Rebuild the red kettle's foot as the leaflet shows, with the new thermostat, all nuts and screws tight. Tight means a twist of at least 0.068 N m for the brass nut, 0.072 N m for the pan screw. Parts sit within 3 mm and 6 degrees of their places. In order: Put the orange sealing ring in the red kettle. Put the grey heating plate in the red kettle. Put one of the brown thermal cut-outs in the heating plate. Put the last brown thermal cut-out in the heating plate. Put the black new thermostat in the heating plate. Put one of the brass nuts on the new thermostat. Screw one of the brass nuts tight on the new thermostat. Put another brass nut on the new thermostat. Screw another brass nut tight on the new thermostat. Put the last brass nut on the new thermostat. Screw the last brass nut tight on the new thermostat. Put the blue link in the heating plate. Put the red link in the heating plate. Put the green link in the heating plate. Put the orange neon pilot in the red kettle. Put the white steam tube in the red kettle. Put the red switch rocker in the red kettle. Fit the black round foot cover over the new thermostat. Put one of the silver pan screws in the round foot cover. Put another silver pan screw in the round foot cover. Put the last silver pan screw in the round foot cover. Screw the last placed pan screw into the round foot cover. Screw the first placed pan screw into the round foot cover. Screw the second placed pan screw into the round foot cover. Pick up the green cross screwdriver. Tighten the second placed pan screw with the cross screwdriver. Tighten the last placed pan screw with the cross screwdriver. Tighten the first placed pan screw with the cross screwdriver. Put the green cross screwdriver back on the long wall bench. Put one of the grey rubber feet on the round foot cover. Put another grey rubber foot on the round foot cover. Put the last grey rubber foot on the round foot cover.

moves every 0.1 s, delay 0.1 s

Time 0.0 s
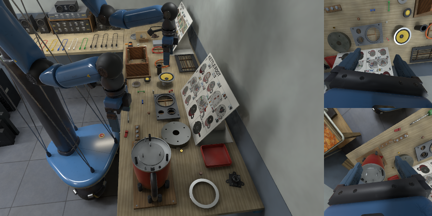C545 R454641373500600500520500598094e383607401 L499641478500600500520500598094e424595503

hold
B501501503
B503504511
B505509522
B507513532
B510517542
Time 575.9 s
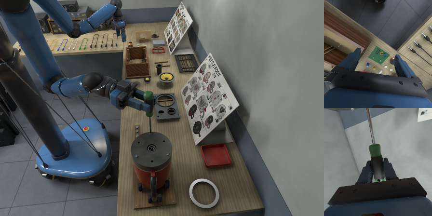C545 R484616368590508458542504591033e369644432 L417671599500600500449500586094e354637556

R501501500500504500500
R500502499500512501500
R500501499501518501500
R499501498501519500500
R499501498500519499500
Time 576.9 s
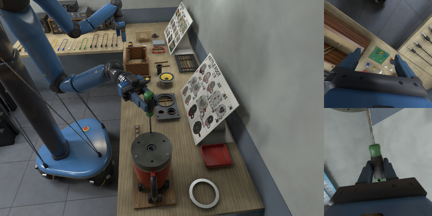C545 R483616367563508423577504564033e375643433 L417671599500600500449500586094e354637556

hold
R501500500500503500500
R500501499500510500500
R499500499500514500500
R499499499500516500500
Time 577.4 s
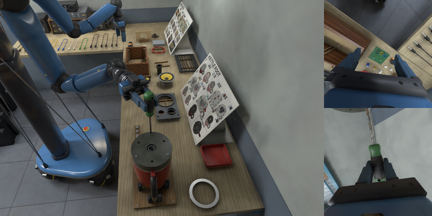C545 R483616367557508419582504558033e378643432 L417671599500600500449500586094e354637556

R499500499501516500500
R498500499501516500500
R498500499500516499500
R498500499500516500500
R498500499500517500500
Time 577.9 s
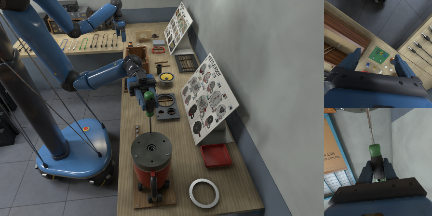C545 R482616366531508405595504531033e390640432 L417671599500600500449500586094e354637556

R498500500500517500500
R498499500500513500500
hold
R499500499500500499500
R499500500500495499500
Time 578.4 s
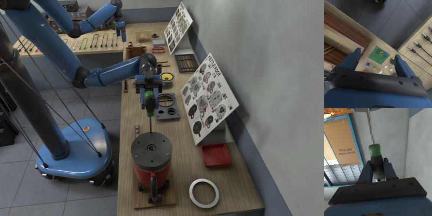C545 R481616366508508401600504508033e401636432 L417671599500600500449500586094e354637556

R500499500500494500500
hold
hold
hold
hold
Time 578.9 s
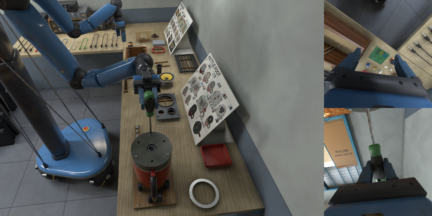C545 R481616366514508401599503514033e398637432 L417671599500600500449500586094e354637556

R499495500
R499492500
R500491500
R500491500500498500500
R497495496501491498500
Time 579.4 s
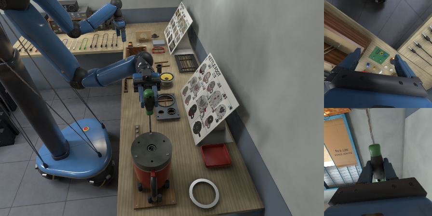C545 R481614366514508401599504514033e399637432 L417671599500600500449500586094e354637556

R494498491503482497500
R494499487502475498500
R494498486500471499500
R495498488500473500500
R496498490500477500500
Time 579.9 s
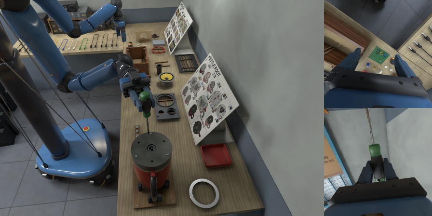C545 R479612361548510413588500548033e382642431 L417671599500600500449500586094e354637557

R497499490500480500500
R496499490500481500500
R496498490500481500500
R496499491500481500500
R496499491500482499500
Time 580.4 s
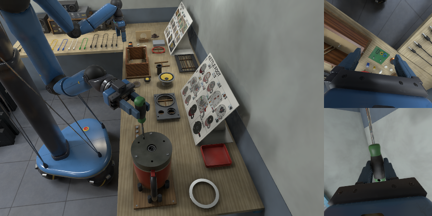C545 R477612355578511438562500579033e373644430 L417671599500600500449500586094e354637557

R496499491500482499500
R496499490500479500500
R496498490500477500500
R495497490500476500500
R495498489500474500500
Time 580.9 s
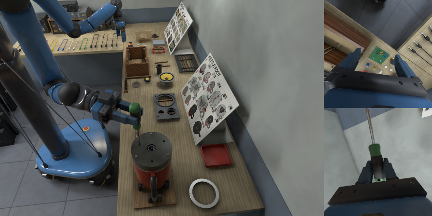C545 R475611350595510472528500596033e375642422 L417671599500600500449500586094e354637557

R494498489500471500500
R494498492500472500500
R496498495500476500500
R498499498500485500500
hold
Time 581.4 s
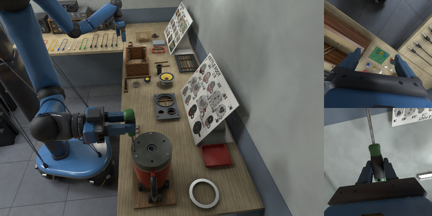C545 R472611345597510521479500598033e382634399 L417671599500600500449500586094e354637557

hold
R500500501500500500500
hold
hold
hold
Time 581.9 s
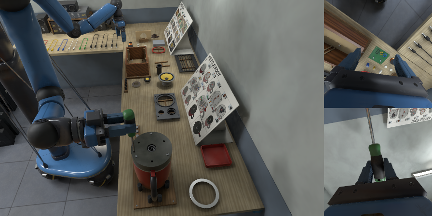C545 R472611345596510526474500597033e382633397 L417671599500600500449500586094e354637557

hold
R499499500
R499499499
R500499499
hold
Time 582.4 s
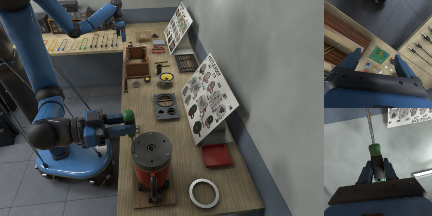C545 R472611344596510526474500597033e382633396 L417671599500600500449500586094e354637556

hold
R500503500
R501506501
R501507501500500499500
R501507500
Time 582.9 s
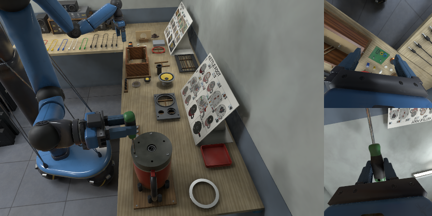C545 R472613344596510526474500597033e382633397 L417671599500600500449500586094e354637556

R501505500
R500503500
hold
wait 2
R500499501
hold
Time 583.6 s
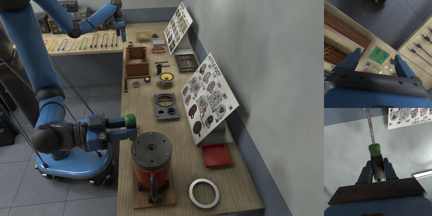C545 R472615344596509526474500597033e382634397 L417671599500600500449500586094e354637556

R500500501
hold
hold
R499500500
R499501500
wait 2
R500500500
hold
R500500501
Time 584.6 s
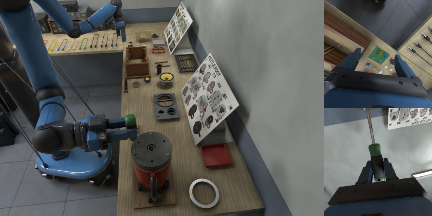C545 R472616345596509526474500597033e382634398 L417671599500600500449500586094e354637556

hold
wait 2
R500496500
R500493500
R499492500
R499492500
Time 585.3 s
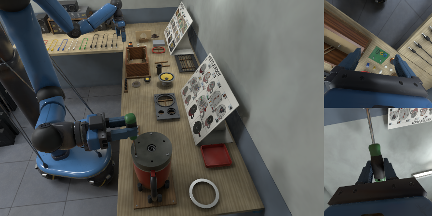C545 R472614345596509526474500597033e382634398 L417671599500600500449500586094e354637556

R500494499499504499500
R500496499499508499500
R500496499500511500500
R500495498500512500500
R500496498500511500500
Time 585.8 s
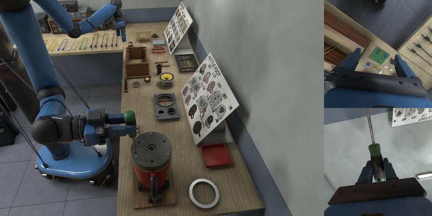C545 R472611344598509516484501599033e381636401 L417671599500600500449500586094e354637556

R499497499500510499500
R499499499
R500501499500502500500
hold
hold
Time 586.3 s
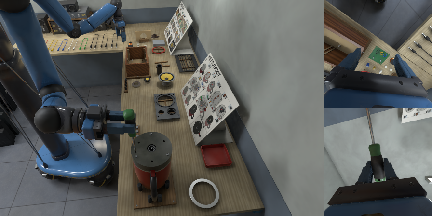C545 R472611343600509502498501600033e379638407 L417671599500600500449500586094e354637556

hold
R499503501
R499506501
R500507501
R500507501
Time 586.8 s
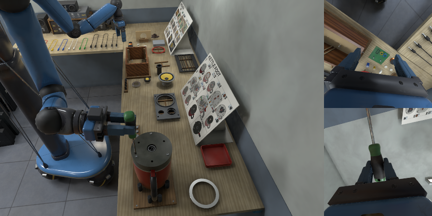C545 R472613344600509501498501600033e379638407 L417671599500600500449500586094e354637556

R500505501
R499503500
hold
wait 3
R501500500
R501500500501500501500
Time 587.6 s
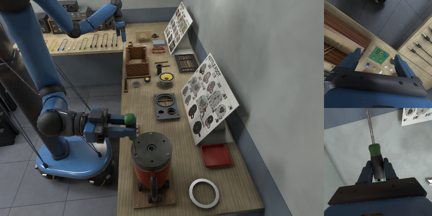C545 R472615344600509501498501600033e378639408 L417671599500600500449500586094e354637556

R500500500
hold
R499500500
R499501500
hold
R500500500
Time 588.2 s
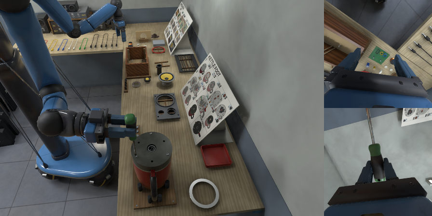C545 R472615344600510502498500600033e378639408 L417671599500600500449500586094e354637556

hold
R500500500
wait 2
R500496500
R500493500
R500492501
R499493501
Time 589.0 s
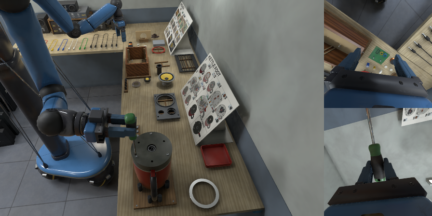C545 R472614344600510502498500600033e378639408 L417671599500600500449500586094e354637556

R499494499500504499500
R500495498500508499500
R500496499500510500500
R500496499500512500500
R499496498500512499500
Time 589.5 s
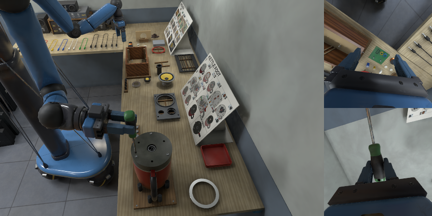C545 R472611343599509492508500600033e378640411 L417671599500600500449500586094e354637556

R499497499500509499500
R499499499500505500500
hold
R500501500
hold
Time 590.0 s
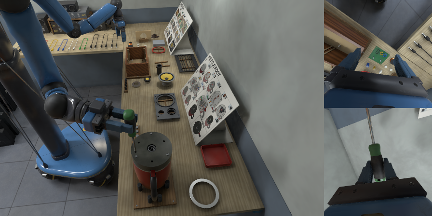C545 R472610343597509478522500598033e376641416 L417671599500600500449500586094e354637556

R500500500
hold
hold
R500502500
R499506500
R499507500
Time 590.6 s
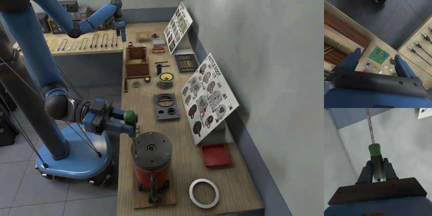C545 R472612343597509478522500598033e376641416 L417671599500600500449500586094e354637556

R499506500
R500505500
R500503500
hold
hold
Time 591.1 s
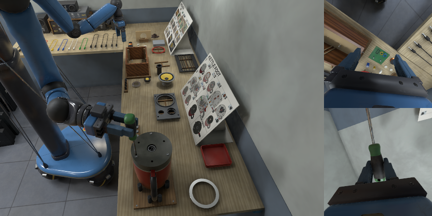C545 R472615343597509478522500598033e375641417 L417671599500600500449500586094e354637556

hold
hold
R499500501
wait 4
R500500500
hold
hold
R499501500
hold
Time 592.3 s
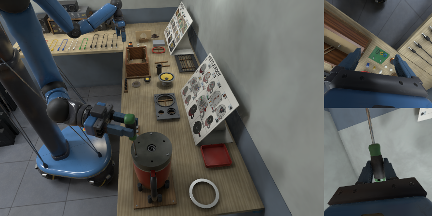C545 R472615343597509478522500598033e375642417 L417671599500600500449500586094e354637556

hold
R500499500
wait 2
R500500500
R500501500
R501501500
hold
R500501500
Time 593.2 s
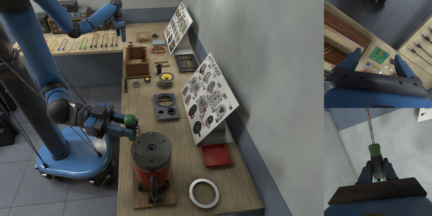C545 R472616343597509478522500598033e375642417 L417671599500600500449500586094e354637556

hold
R499501500
hold
R500501500
hold
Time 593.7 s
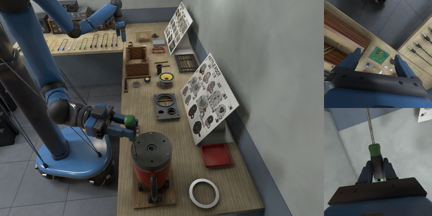C545 R472616343597509478522500598033e375642418 L417671599500600500449500586094e354637556

hold
R500500500500501500500
R500500499500508500500
R499501498500514500500
R499501498500517500500
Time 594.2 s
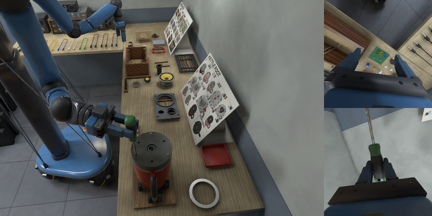C545 R472616342595510471529501596033e375642419 L417671599500600500449500586094e354637556

R499502498500518500500
R498502498500517500500
R498502497501517499500
R499502497501518500500
R499503498500517500500
